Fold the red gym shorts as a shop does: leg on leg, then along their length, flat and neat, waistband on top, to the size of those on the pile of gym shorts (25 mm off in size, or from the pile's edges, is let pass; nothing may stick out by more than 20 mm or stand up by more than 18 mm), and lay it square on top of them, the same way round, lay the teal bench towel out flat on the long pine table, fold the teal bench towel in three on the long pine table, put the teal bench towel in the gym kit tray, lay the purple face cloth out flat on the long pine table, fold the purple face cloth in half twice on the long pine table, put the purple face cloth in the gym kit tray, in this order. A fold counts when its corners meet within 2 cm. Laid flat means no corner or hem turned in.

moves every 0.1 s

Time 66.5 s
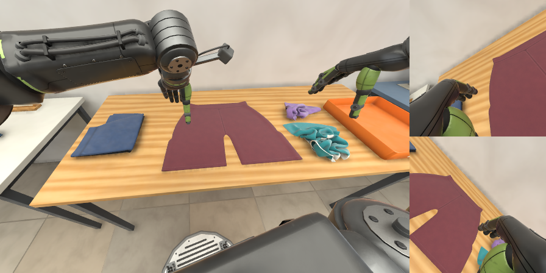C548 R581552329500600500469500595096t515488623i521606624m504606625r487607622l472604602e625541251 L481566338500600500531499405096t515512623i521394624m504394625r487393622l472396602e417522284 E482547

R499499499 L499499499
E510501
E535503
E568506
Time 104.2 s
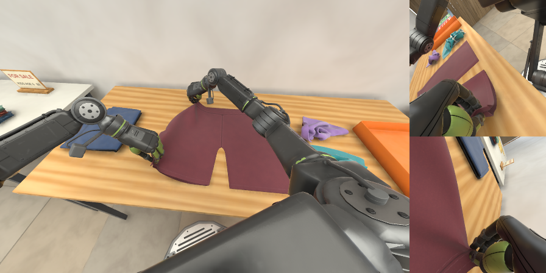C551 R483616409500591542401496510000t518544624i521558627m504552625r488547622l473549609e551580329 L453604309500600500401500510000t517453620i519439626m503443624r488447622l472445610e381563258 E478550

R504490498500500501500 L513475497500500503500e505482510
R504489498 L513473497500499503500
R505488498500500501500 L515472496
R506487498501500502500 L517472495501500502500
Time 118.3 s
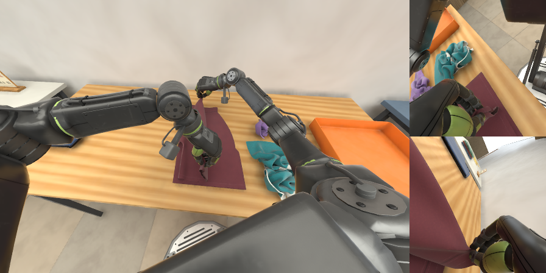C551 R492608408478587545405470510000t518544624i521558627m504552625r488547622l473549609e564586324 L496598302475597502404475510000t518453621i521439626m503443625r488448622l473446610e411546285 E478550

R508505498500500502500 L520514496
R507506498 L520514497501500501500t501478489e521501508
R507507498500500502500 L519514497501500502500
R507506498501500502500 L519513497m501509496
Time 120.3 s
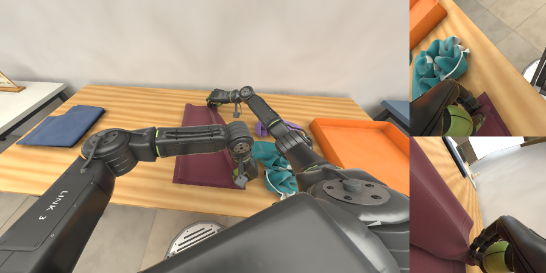C551 R504623407468583546409459509000t518544624i521558627m504552625r488547622l473549609e571595316 L526622299466594504406466509000t517453621i518439626m504443625r488449622l473447610e445566291 E478550

hold
hold
R499498499
hold
R498498498
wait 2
R500499499
hold
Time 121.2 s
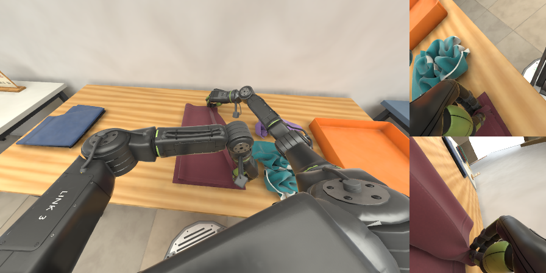C551 R504623406468583546409459509000t518544624i521558627m504552625r488547622l473549609e571595316 L526622299466594504406466509000t517453621i518439626m504443625r488449622l473447610e445566291 E478550

hold
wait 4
R502501499500500501500 L501502498
R504503499500500502500 L503504497e505510498
R505505499500500502500 L504506497e506514497
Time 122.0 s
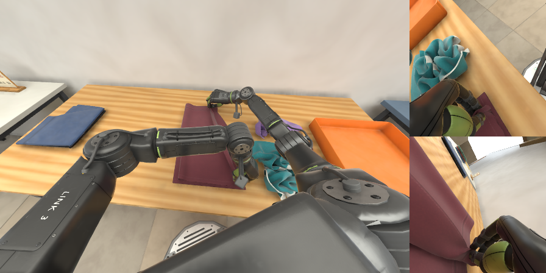C551 R505624406466582546410458509000t518544624i521558627m504552625r488547622l473549609e571595316 L526623298466594503406466509000t517453621i518439626m504443625r488449622l473447610e446568291 E478550

R505506499500500503500 L504507497e507514497
R505506498 L504507497
R504505498501500502500 L504505496
L502502497
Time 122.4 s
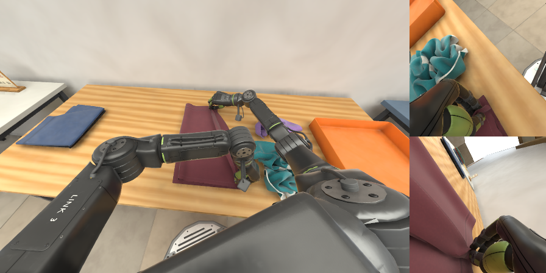C551 R507626406463581546411455509000t518544624i521558627m504552625r488547622l473549609e571597315 L528626298466594503406466509000t517453621i518439626m504443625r488449622l473447610e447572290 E478550

R500500499
L500499499500500500500
hold
hold
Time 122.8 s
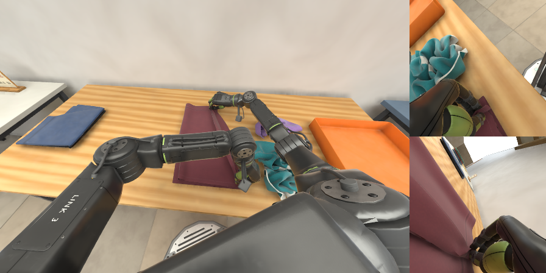C551 R507627406463581546411455509000t518544624i521558627m504552625r488547622l473549609e571597314 L529627298466594503406466509000t517453621i518439626m504443625r488449622l473447610e448572290 E478550

L499499498
hold
Rt499511495i499487495r499501500l499501500 Lt501481490i502521492l500499500
R500498499500501499500t498504498i499492497m500500499r499505500l499505500 L500499498500500499500t500492497i502515496m500505498r500497500l500497500
Rt498493500i499499498m500505500r500510500l499509500 L500498499t498507502i501505498m500499499r500493500l499492500
R500498499500500498500t497490501i499501498m500507500r500508500l500510500 L500498499500500498500t496512503i499502499m500497500r500493500
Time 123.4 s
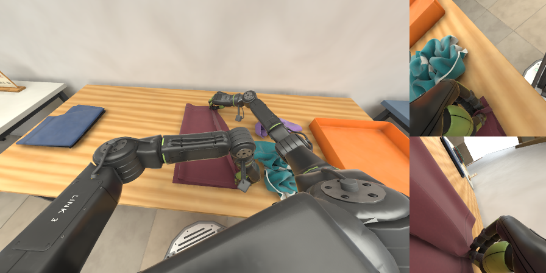C551 R507627406464581546411455509000t517543623i521557627m504554625r487551622l472553609e572597314 L529627298467594503406467509000t519455622i521440626m504443626r488446622l473444610e447572290 E478550

R500498498t498488501i500505498m500509500r501508500l500510500 L501498498t496515503i500498499m501494500r500492500l500494499
R501497498500500498500t499490501m500506500r500508500l500507500 L501498499500500498500t497513502i500496500l500495500
R501497498500500498500t500493500i500507500m500506500r500509500l500508500 L501497499500500498500t499509501i500494500m500494500r500493500l500493500
R502496499500500497500i500504501 L501497499500500497500t500504500l500494500
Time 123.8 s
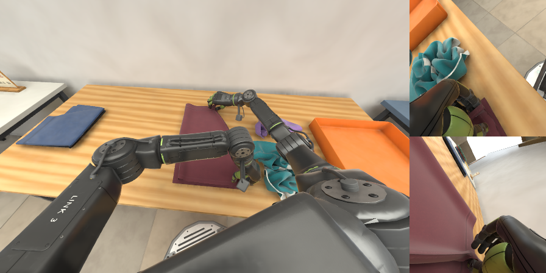C550 R508626406466582546410458509017t515530624i521562625m504562625r488562622l472564609e572596315 L529626298470595503405469510019t514471625i521438625m504437625r488438622l472436609e446573290 E478550

R503496499499500495500t500495500i500506501m500506500r500507500l501507500 L503497498500500496500t501504500i500494500m500495500r500494500l500493500
R504495498499500495500 L503497498500500496500m500496500r500496500
R505494498500500495500t500494500i500506500m500506500r500506500l500506500 L504496499500500496500t500505500i500494500m500494500r500494500l500494500
R506493498499500495500 L505494499500500496500m500496500
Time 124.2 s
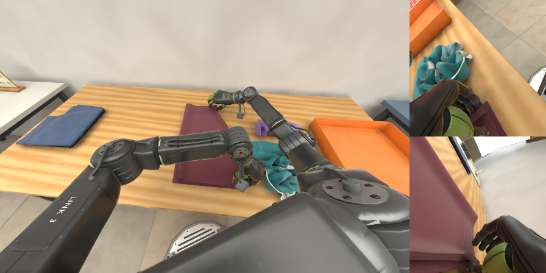C551 R510625406472585545407464509028t515525624i521569626m504568625r488569622l473571609e574594316 L531625297475597503404475510028t515475625i521432625m504431625r487431622l472429609e445574289 E478550

R506491497498500496500t500495500i500505500m500505500r500505500l500506500 L505492499500500496500t500505500i500495500m500495500r500495500l500495500
R507489497498499496500r500504500l500504500 L505490498500500496500
R508488496498499496500t500495500i500505500m500505500r500505500l500505500 L505489499499500495500t500505500i500495500m500495500r500495500l500495500
R508486496498499495500 L504487499499500495500
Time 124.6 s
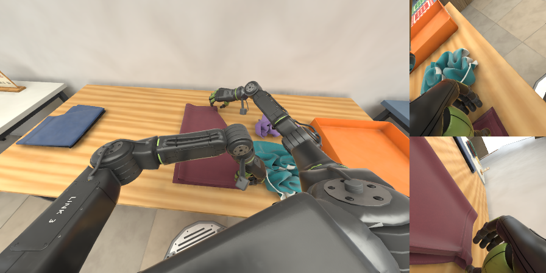C551 R513621405477588543405471510039t515520624i521574626m504574625r487574622l472577609e576591317 L534621297481598502402481510038t515480625i521426625m504426625r487426622l472424609e445574289 E478550

R508484495497501495500t500497500m500503500r500503500l500503500 L502485500500498495500t500503500i500497500
R507482494496503496500 L499483501500496496500
R507480492496505496500t500498500i500501500m500501500 L496481503500495496500t500502500i500499500m500499500r500499500l500499500e490491502
R506479489495505495500r500501500 L494479505500494495500e487483504
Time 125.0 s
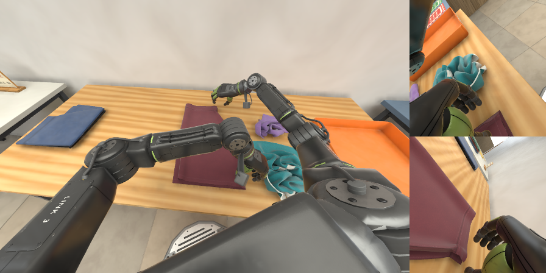C551 R517615403485591539404478515044t515517624i521576625m504577625r487577622l472579609e580586317 L534615298488599501401488505044t515483625i521423625m504424625r487423622l472421609e442572290 E478550

R506476487495505495500i500501500m500501500r500501500l500501500 L492477507500494495500i500499500m500499500r500499500l500499500e485474505
R506474486495506495500 L489475508500494495500e482470504
R504479489497505496500 L491479506500495496500e486476502
R502489494 L495490503e495487501
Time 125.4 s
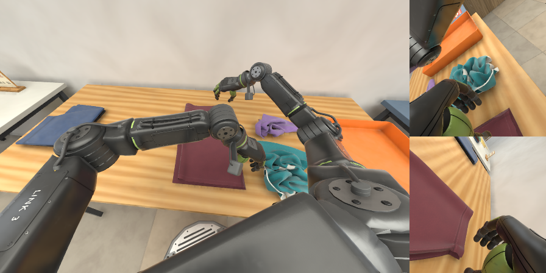C550 R520605399494594534404486524046t515516624i521577625m504577625r487578622l472580609e585581317 L531605302495600500400495497046t515484625i521423625m504423625r487422622l472420609e434561291 E478550

R500497497499500500500 L499498500
hold
hold
R503495494499507500500 L490496503
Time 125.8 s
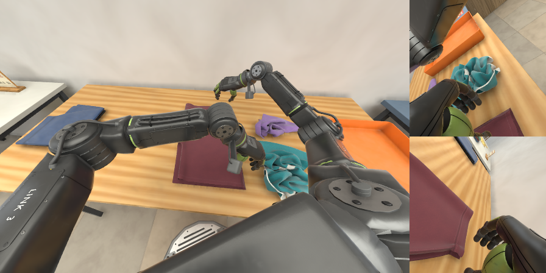C551 R520605398494594533404486524046t515516624i521577625m504578625r487578622l472580609e585580317 L531605302495600500400495496046t515484625i521423625m504423625r487422622l472420609e434560291 E478550

R506491489499514501500 L481493508
R508490487498517501500 L477492511500501499500e483492498
R508490488498517501500e516493491 L478492510e483487497
R508492488498517501500 L479493511e484490497
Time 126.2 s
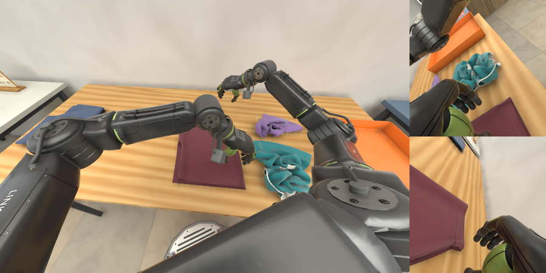C550 R524601394501595531412486546046t515516624i521577625m504578625r487578622l472580609e591578314 L522602306496600500400496497046t515484625i521423625m504423625r487422622l472420609e427557290 E478550

R508492488498517502500 L480494511500501499500
R507493488497517502500 L480495510
R507492488497517501500 L479494510
R507494488497517501500 L480495510501501500500
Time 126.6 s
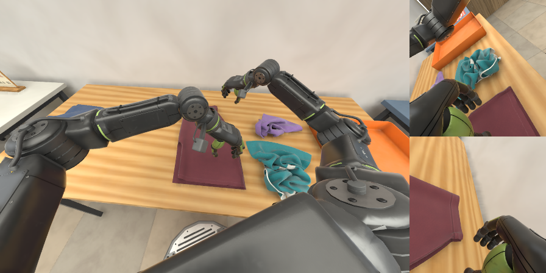C550 R528598389506596527427486567046t515516624i521577625m504578625r487578622l472580609e596577311 L514600312497600500400497498046t515484625i521423625m504423625r487422622l472420609e420556289 E478550

R507494488498517501500 L481496510
R506494488498517501500 L481496510500501499500
R505494488498517501500 L481496510
R505495488497517501500 L482496510500501500500
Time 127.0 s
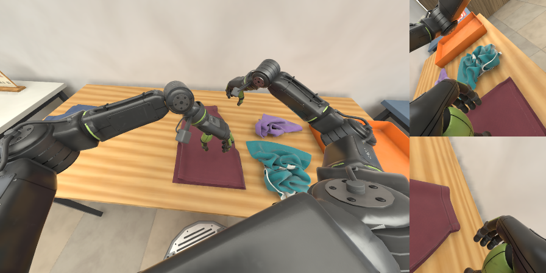C550 R531597384510597522447487584046t515516624i521577625m504578625r487578622l472580609e597576310 L506598317498600500400498499046t515484625i521423625m504423625r487422622l472420609e415558287 E478550

R504496488497516501500 L482497510500501500500
R504496488498516501500 L483497509
R503496489498517500500 L484497509500501499500
R502496489497517500500 L484498509
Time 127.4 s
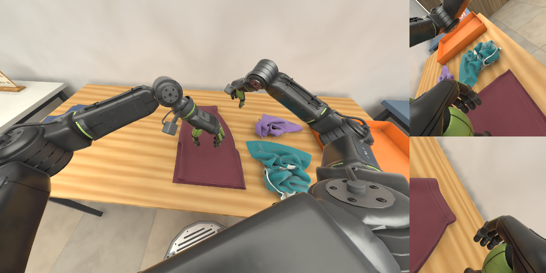C550 R533595380513598516469489595046t515516624i521577625m504578625r487578622l472580609e596576311 L499597321499600500400499501046t515484625i521423625m504423625r487422622l472420609e412559285 E478550

R501497488497517501500 L484498510
R502498488498517501500 L485498510500501500500
R501498488498517501500 L486498509e496497498
R500498489498517501500 L486499508500501499500
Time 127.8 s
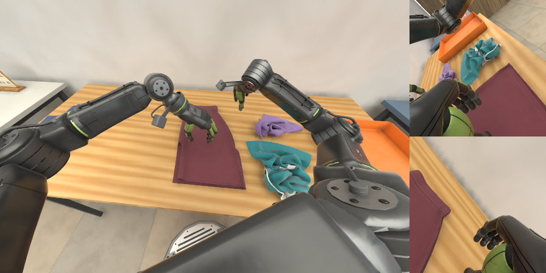C550 R534595375514599508495492600046t515516624i521577625m504578625r487578622l472580609e592578313 L493597326499600500400499502046t515484625i521423625m504423625r487422622l472420609e410559284 E478550

R499498489498517501500 L486499509
R499499489499517501500 L487499509500501500500
R498499488500518501500i500501500 L488499509t500501500r500499500l501499500
R498500488500519501500e492492508 L488500509500501500500
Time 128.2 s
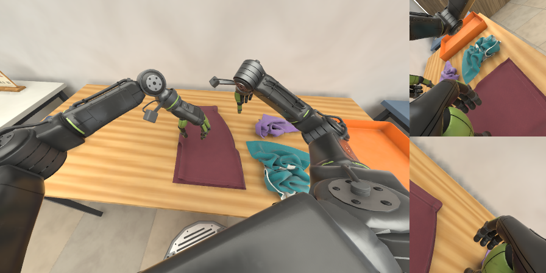C550 R534595370513599503521494598046t515516624i521577625m504578625r487578622l472580609e587580316 L488597330500600500400500503046t515484625i521423625m504423625r487422622l472420609e409559284 E478550

R498500488500519501500e504470509 L488501508
R499501488501519502500e508455509 L488501508501501500500
R500502488501519502500t500499500m500501500r500501500e506453508 L489501508i500499500m500499500
R499503488500519502500e499459508 L489501509500501500500
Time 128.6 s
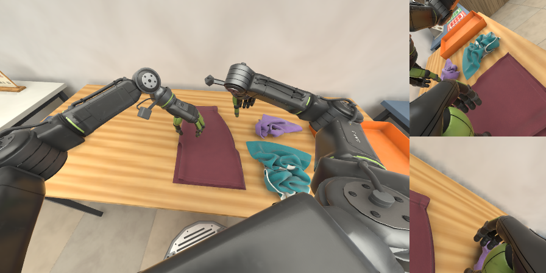C550 R533596366511599501547493588047t515516624i521578625m504578625r487578622l472580609e588565320 L483599335500600500400500505047t515484625i521422625m504422625r487422622l473419609e409560284 E478550

R499504488500520502500e494463508 L489502509
R498504488501520502500e492469508 L489503509
R498504488501519502500l500501500e490473506 L490504508500501500500e503501501
R498504488501519502500e487476506 L490504508
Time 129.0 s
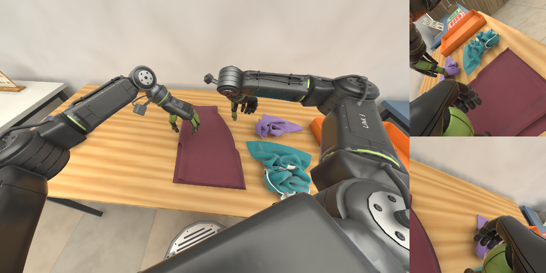C550 R533598361509600500570494571048t515515624i521578625m504578625r487579622l472580609e585550323 L478600339500600500400500506048t515484625i521422625m504422625r487422622l473419609e410560284 E478550

R498505487500519502500e486482506 L490505508
R497505487500519502500e488485505 L490504508501501500500
R496506488501519501500i500501500e486489506 L491505507t500501500r500499500l500499500
R496506488501519501500e488492505 L491506507500501500500
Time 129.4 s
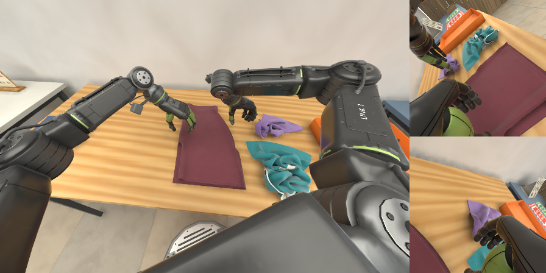C551 R532601356506600499588495548048t515515624i521578625m504578625r487579622l472581609e580544325 L474603343500600500400500507048t515484625i521422625m504422625r487421622l473419609e411561285 E478550

R496506488501519502500e489493504 L491506508
R496508488501519502500e488493504 L492507508500501500500
R496508488501519502500t500499500m500501500r500501500e487491504 L493506508i500499500m500499500
R495508487500519501500e488488503 L493506508
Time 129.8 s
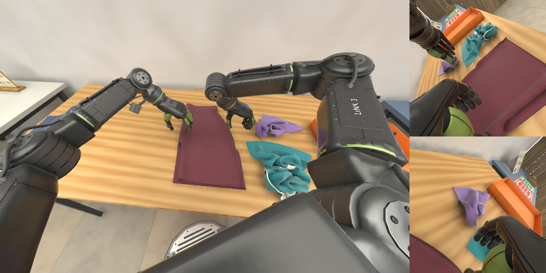C551 R530605351503600499598497521049t515515624i521579625m504579625r487579622l472581609e575540327 L471606347501600500400501508049t515485625i521422625m504422625r487421622l473419609e414562286 E478550

R495508488500518501500e486488503 L493507507500501501500
R496506491501513501500e490492502 L495505505
R496504493500508501500e493492501 L497503503
R493505492499505501500e481472499 L499502501
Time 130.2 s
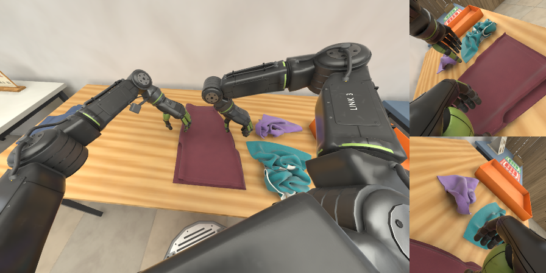C551 R529609347501600499600499501050t515515624i521579625m504579625r487580622l472581609e571536328 L469609350500600500400500509049t515485625i521421625m504421625r487421622l473419609e417562287 E478550

R495503494500505501500e467446492 L498501501
R500499497501507501500e468450489 L497501501
R501498498501507501500e479471492 L497501501
R500500498500505500500 L499501500
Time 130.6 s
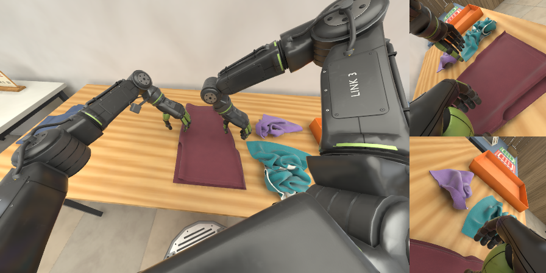C550 R528610346500600500600500492050t515515624i521579625m504579625r487580622l472581609e560518324 L468610352500600500400500509049t515485625i521421625m504421625r487421622l473419609e419563288 E478550

R500500498500502500500e494497500 L500500499500501500500
hold
hold
hold
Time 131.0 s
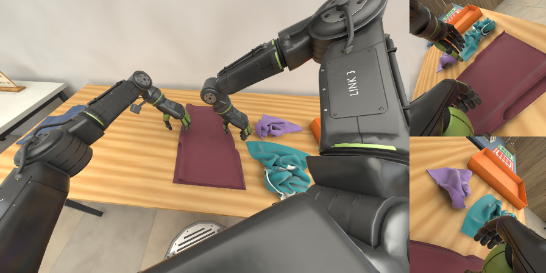C551 R528610346500600500600500490050t515515624i521579625m504579625r487580622l472581609e558517324 L468610351500600500401500510049t515485625i521421625m504421625r487421622l473419609e419563287 E478550

L499499499
R500501499i500501500l500501500 L500501499
R501507500500497500500e504510504 L501507499500500499500
R502513500500495500500t500499500m500501500r500501500l500502500e508517506 L502514499500500498500
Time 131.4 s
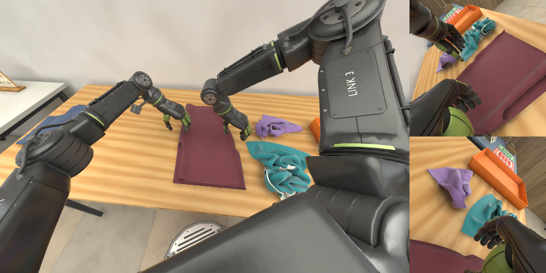C550 R528612346500600500600500492050t515515624i521579625m504579625r487580622l472582609e559519325 L469611352500600500401500510049t515485625i521421625m504421625r487421622l473419609e420564288 E478550

R503517500500493501500i500501500e510521507 L502518500500500498500
R503519500501492501500t500498500i500501500m500502500r500502500e509522507 L503519500500500498500
R502519500501492501500e510522506 L502519499501500498500
R501518499500492501500i500501500l500501500e510522505 L502518499501500498500
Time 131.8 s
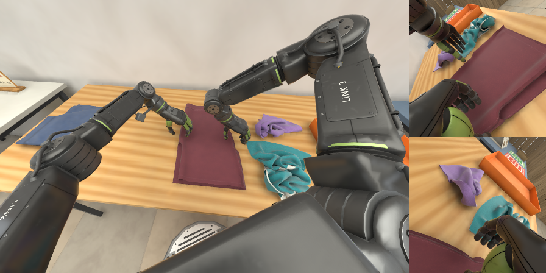C551 R529620346498600500600502503053t514513624i521580625m503581625r487581622l472583609e563527327 L470620352503600500401503510049t515485625i521421625m504421625r487421622l473419609e422568287 E478550

R501515499500493501500e510521504 L500515499500500498500
R501513499501495501500e509518503 L501513498
R500512499e505516503 L500512498
R499510499e501515503 L500510498
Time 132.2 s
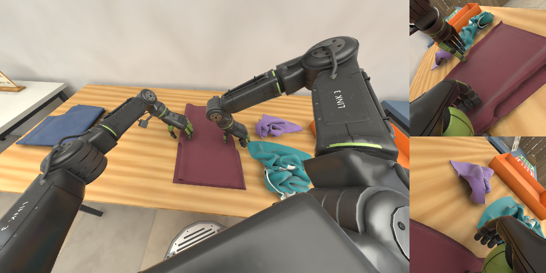C551 R529627346497600500599503511054t514513624i521581625m503581625r487582622l472584609e566535329 L470626352505600500401505510049t515485625i521421625m504421625r487421622l473419609e424572287 E478550

R499508499500500500500e501512502 L500508499
R500506499e503509501 L500506499
R500503499e503509501 L500503498
R500502499e501508501 L499502498
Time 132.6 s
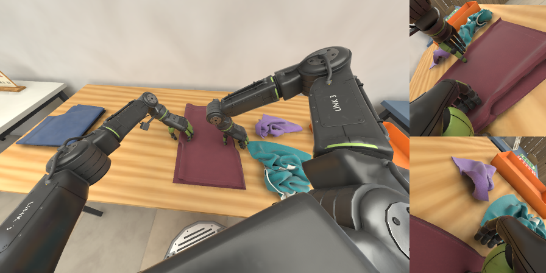C550 R529629347497600500599503511054t514512624i521581625m503581625r487582622l472584609e567540330 L471629353505600500401505510049t514485625i521421625m504421625r487421622l473419609e425573287 E478550

Rt501500500e500506501 L499503498
hold
Lt501500499
hold
Rt501502500i500499500m501500500r500494500l501494500 Lt501498500i500501500m500501500r500506500l500506500
